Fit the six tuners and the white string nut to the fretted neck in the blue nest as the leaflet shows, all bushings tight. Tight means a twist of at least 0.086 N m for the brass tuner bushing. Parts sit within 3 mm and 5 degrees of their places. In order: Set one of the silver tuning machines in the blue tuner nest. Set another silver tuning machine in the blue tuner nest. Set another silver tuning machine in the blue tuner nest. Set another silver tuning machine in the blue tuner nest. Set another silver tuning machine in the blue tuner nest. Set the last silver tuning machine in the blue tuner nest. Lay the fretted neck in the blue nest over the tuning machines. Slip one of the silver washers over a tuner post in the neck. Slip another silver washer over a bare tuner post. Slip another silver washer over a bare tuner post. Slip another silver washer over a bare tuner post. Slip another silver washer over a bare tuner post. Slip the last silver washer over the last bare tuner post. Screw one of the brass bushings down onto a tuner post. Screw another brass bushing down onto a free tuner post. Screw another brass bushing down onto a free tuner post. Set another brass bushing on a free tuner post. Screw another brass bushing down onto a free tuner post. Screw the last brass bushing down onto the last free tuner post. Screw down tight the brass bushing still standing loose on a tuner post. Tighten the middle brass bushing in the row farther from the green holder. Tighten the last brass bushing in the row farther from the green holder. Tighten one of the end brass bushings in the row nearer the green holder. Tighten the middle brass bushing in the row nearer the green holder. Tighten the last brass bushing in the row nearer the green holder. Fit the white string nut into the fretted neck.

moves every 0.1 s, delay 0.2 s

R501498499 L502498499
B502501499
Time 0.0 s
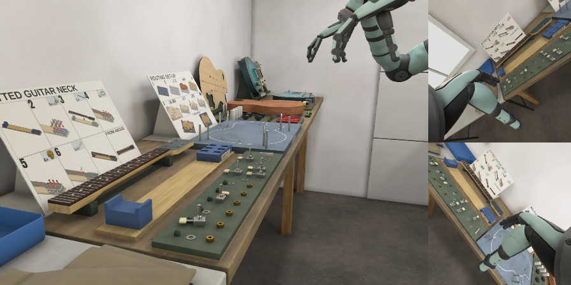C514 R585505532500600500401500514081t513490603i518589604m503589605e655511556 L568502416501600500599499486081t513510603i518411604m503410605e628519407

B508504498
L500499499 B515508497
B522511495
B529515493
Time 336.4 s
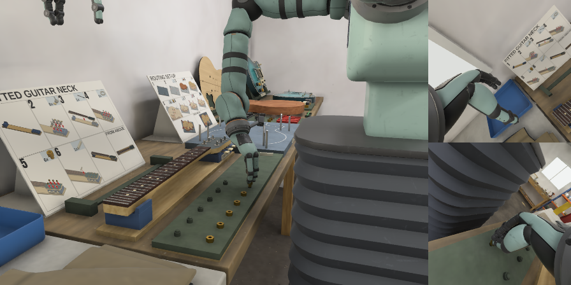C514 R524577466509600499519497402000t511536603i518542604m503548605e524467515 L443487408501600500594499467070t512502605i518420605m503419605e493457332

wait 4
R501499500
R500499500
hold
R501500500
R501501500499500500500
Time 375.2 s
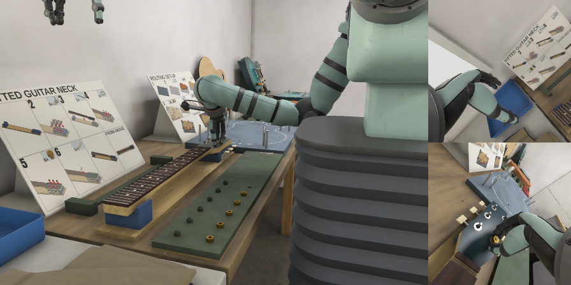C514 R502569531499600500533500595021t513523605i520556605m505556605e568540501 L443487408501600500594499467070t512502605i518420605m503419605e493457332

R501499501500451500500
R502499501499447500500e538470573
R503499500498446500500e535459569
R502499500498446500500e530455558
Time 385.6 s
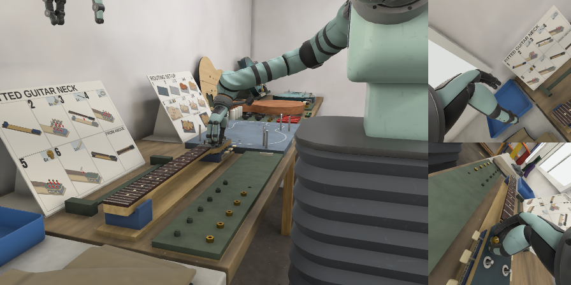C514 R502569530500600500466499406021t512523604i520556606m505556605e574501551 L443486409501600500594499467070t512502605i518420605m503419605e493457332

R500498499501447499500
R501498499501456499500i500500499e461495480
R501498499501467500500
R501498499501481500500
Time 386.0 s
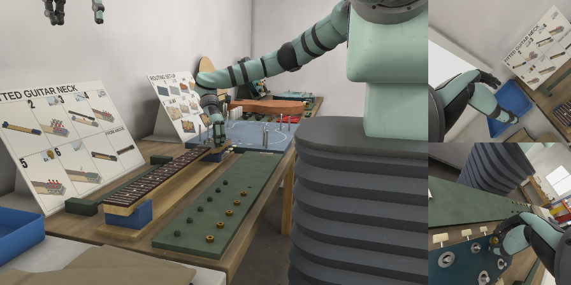C514 R502569530500600499544499410021t512523604i520556606m505556605e557501543 L443487409501600500594499467070t512502605i518420605m503419605e493457332

hold
hold
Rt500503500i500499500m500497500
Rt500505500i500496500m500495500
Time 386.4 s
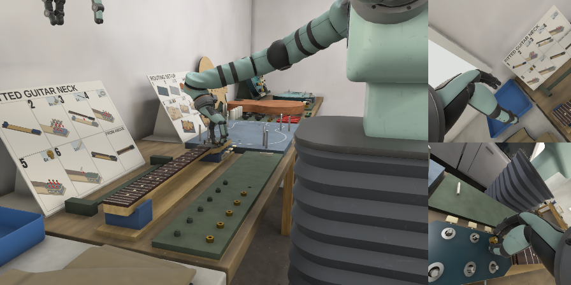C514 R503569530500600500563500423021t513523604i520556605m505556605e553500541 L443486408501600500594499467070t512502605i518420605m503419605e493457332

hold
Rt500505500i500496500m500495500
Rt500501500i499496500m500495500
Rt500499500i500496500
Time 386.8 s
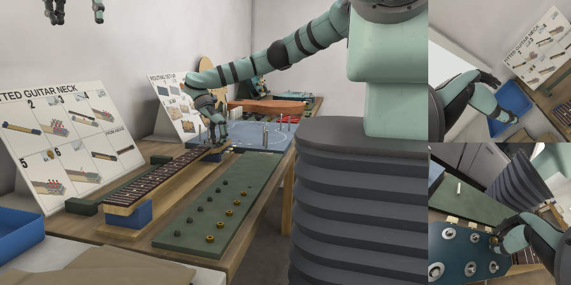C514 R502569530500600500563500423013t513526605i520553605m505552605e553500541 L443486408501600500594499467070t512502605i518420605m503419605e493457332

Ri500496501
Rt500506499i499500500m500499499
Rt501510497i499499498m500498498
Rt501512497i499498498m500497498
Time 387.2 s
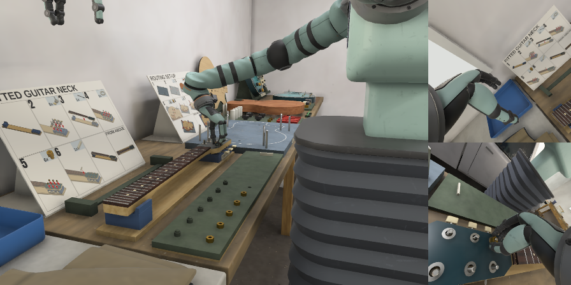C514 R502569530500600500563500423010t513526605i520549606m505548605e553500541 L443486408501600500594499467070t512502605i518420605m503419605e493457332

Ri499496498m500496498
hold
hold
hold
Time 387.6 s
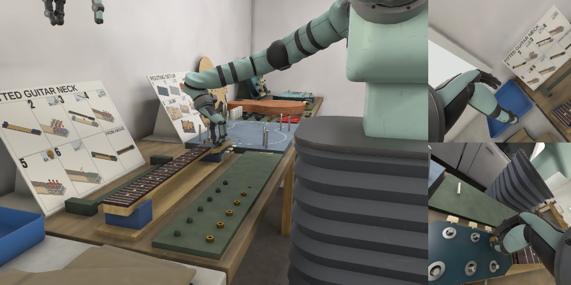C514 R502569530500600500563500423007t513529604i520550605m506547604e553500541 L443487409501600500594499467070t512502605i518420605m503419605e493457332

hold
hold
R501498500500512500500
R501498499500525500500
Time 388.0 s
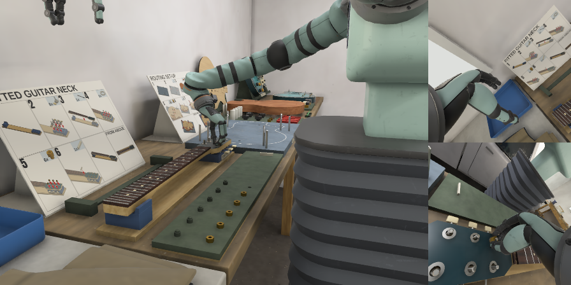C514 R502569530500600500563500423007t513529604i519550605m506547604e553500541 L443486408501600500594499467070t512502605i518420605m503419605e493457332

R502499499500536500500
R502499500499544500500
R502498500499548500500
R502498500500549501500e541497518
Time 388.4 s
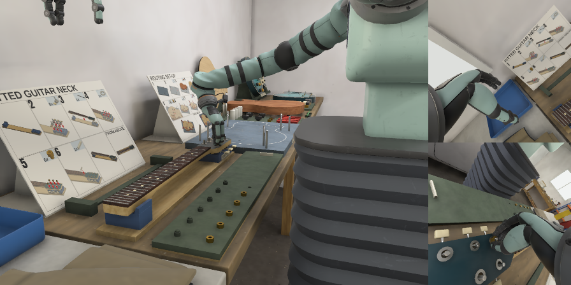C514 R502569530501600500516500401006t511529604i519549604m506546604e564501547 L443486409501600500594499467070t512502605i518420605m503419605e493457332

R502498499500549501500e540493516
R502499499499550501500e536492513
R502499499499550501500
R502499499500549500500
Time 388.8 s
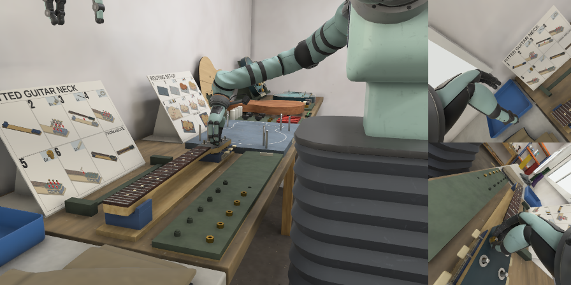C514 R502569530501600500444500417006t511529604i519549604m506547604e581499554 L443486409501600500594499467070t512502605i518420605m503419605e493457332

R502499498500546500500e517494504
R502499497499543501500e519515497
R502499497499544501500e518530490
R501499497500547501500
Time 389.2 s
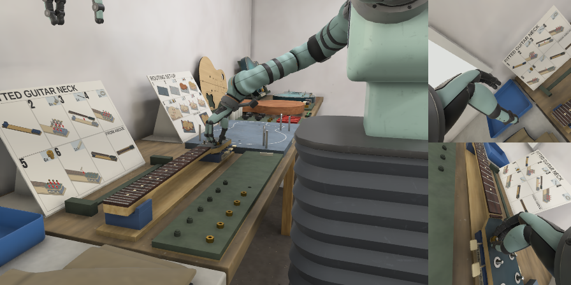C514 R502569530501600499404501473006t510530604i519549604m506547604e590497556 L443486409501600500594499467070t512502605i518420605m503419605e493457332

R501499498501549501500t505508497i500497499m499497499
R501499498501550501500
R500499498501550501500
R499499498501550500500
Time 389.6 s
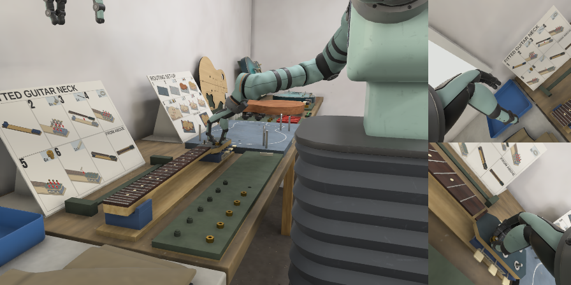C514 R502569531500600498411501545005t511530604i520550605m505547604e592514548 L444486409501600500594499467070t512502605i518420605m503419605e493457332

R499499498501550500500
R499498499501550500500
R500498499501550499500
R499498499502549499500
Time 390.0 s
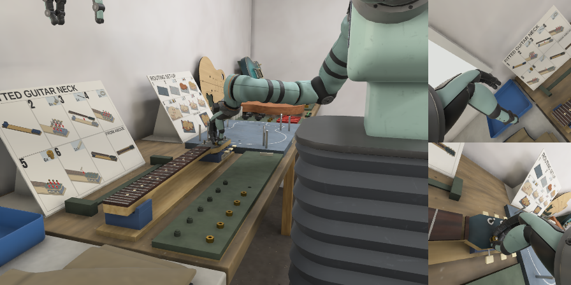C514 R502569531498600498467501594006t512530604i520550605m505546604e582532529 L443486409501600500594499467070t512502605i518420605m503419605e493457332

R500498499502542499500e464518433
R501499498501533499500e470508444
R501500499501520499500e480501465
R501499499502508499500
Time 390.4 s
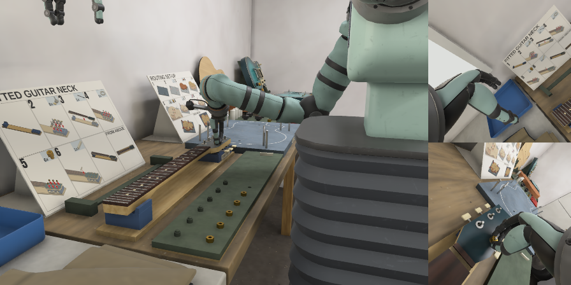C514 R502569531499600499529501596006t511530604i520550605m505547604e568540502 L443487408501600500594499467070t512502605i518420605m503419605e493458332

R501499500501502500500
hold
Rt504507498i499496499
Rt502503500i500498500m500499500
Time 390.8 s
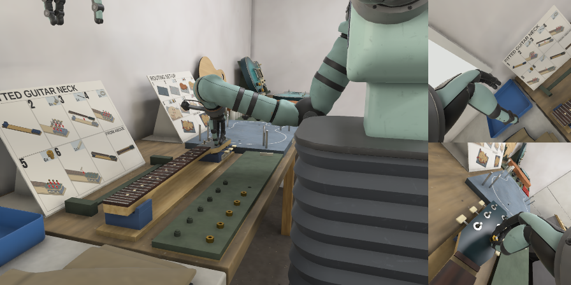C514 R502569531499600500536500593005t512530603i520550605m505546604e566540498 L443486408501600500594499467070t512502605i518420605m503419605e493457332

Rt500499500i500501500m500501500
hold
Rt500498500i500502500m500502500
Rt500498500i500503500m500503500
Rt500496500i500504500m500504500
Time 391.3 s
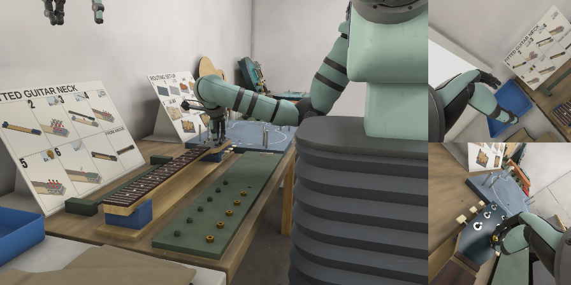C514 R502569531499600500536500593008t511529604i520551605m504548604e566540498 L443487408501600500594499467070t512502605i518420605m503419605e493457332

Ri500502500m500504500
Rt501497500i500501500m500505500
Rt501498500i500501500
Rt501498500m501503500
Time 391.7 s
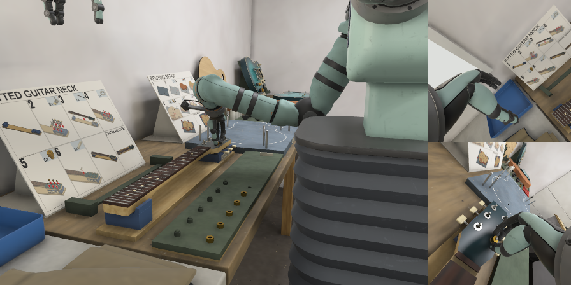C514 R502569531499600500536500593016t511525604i520555605m505553604e566540498 L443487408501600500594499467070t512502605i518420605m503419605e493457332

Rm501502501
Rt501498501i500501501
hold
Ri500501500
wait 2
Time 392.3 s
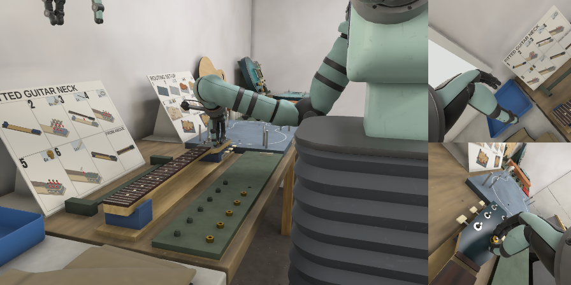C514 R502569531499600500536500593022t513522605i520557605m506556605e566540498 L443487408501600500594499467070t512502605i518420605m503419605e493457332

hold
R501499501
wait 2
R501499501500488500500
R501498501500474500500
R502498501500463501500e532495552
R502499501500454501500e537483568
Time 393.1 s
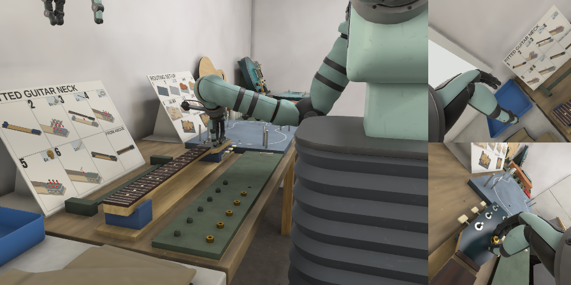C514 R502569531500600500523500597022t513522605i520557605m506556605e571540504 L443487408501600500594499467070t512502605i518420605m503419605e493457332

R503500501499449500500e536471571
R503499500499449499500e532463564
R502499500499448500500
R501499500499448500500
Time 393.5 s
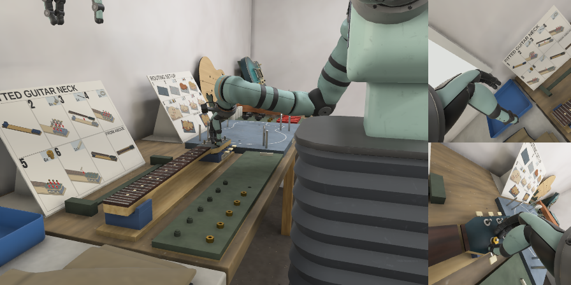C514 R502569531499600501455499589022t513522605i520557605m506556605e586530533 L443486408501600500594499467070t512502605i518420605m503419605e493457332

R501498500498448500500
R502499499498448500500m500501500
R502499499498449500500
R501499500498449500500
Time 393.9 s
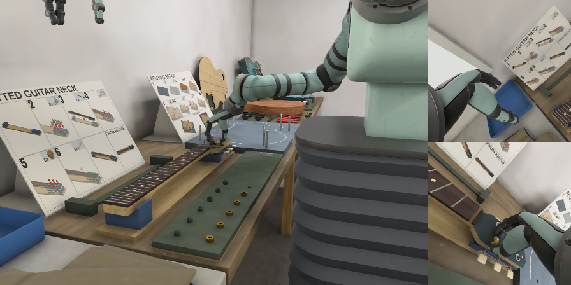C514 R502569530500600500405500530022t513522605i520557605m505556605e593511550 L443486408501600500594499467070t512502605i518420605m503419605e493457332

R501499502499451501500
R500499503500454501500i500500501
R499499502500453500500
R500499500499450500500
